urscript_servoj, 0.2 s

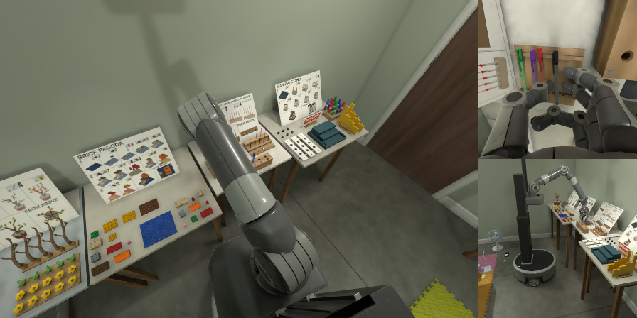R joints -17 59 -25 94 39 35 124, 670 -6 834, 13 2 -99, -98 -17 -13, 12, tips 0 -17 176, 30 20 178, 0 18 178, -30 -25 119. Torso joints 854. Base. Head -20 52. Camera 11 131 1716, 58 -21 -79, -34 -94 0
servoj([-0.3051, 1.0267, -0.4367, 1.6459, 0.6819, 0.6064, 2.1655])
rq_move(235)
set_thumb([0.000, -0.017, 0.176])
set_index([0.030, 0.020, 0.178])
set_middle([0.000, 0.018, 0.178])
set_ring([-0.030, -0.025, 0.119])
set_torso([0.854])
set_base([0.000, 0.000, 0.0000])
set_head([-0.3499, 0.9027])

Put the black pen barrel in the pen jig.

servoj([-0.3170, 1.0534, -0.4586, 1.5997, 0.6305, 0.6690, 2.1729])
rq_move(236)
set_index([0.030, 0.021, 0.178])
set_ring([-0.030, -0.025, 0.120])
